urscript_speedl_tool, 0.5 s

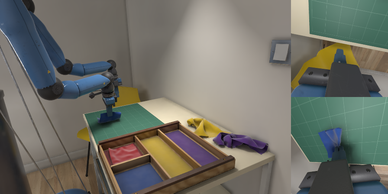R -239 432 1070, -9 97 21, 39 22 -89, 3. L -232 415 1371, 11 99 -8, -91 7 -40, 0. Base. Camera 1286, -2 31 95, 100 7 0

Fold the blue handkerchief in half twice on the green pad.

speedl(in_tool([-0.001, 0.062, 0.035, 0.09, 0.01, 0.01]), a=5) # right
rq_move(255) # right
speedl(in_tool([0.000, 0.000, 0.000, 0.00, 0.00, 0.00]), a=5) # left
rq_move(255) # left
set_base([0.000, 0.000, 0.000])
